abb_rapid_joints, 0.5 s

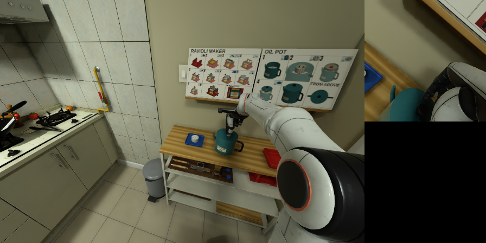R joints 2 8 95 -9 44 -15, 700 0 957, 4 0 -100, 100 0 4, 26, tips 21 33 177, 22 100 178, 9 62 106, -14 57 94, -31 55 84. Torso joints 330. Camera 29 173 1419, 83 16 -53, 19 -98 0
MoveAbsJ [2.4,7.9,94.7,-9.4,44.4,-15.1], vmax, fine, tool0;
g_MoveTo 26.4;
Set_thumb [21.3,33.0,176.8];
Set_index [21.7,99.6,178.3];
Set_middle [8.9,61.7,105.7];
Set_ring [-14.0,57.1,93.6];
Set_little [-30.7,55.5,84.3];
Set_torso [330.0];

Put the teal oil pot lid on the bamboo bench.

MoveAbsJ [2.4,7.9,94.7,-9.3,44.3,-15.1], vmax, fine, tool0;
g_MoveTo 10.5;
Set_thumb [21.5,44.3,176.8];
Set_index [21.9,88.6,178.4];
Set_middle [8.8,61.8,105.8];
Set_ring [-14.1,57.2,93.0];
Set_little [-30.2,55.4,83.7];
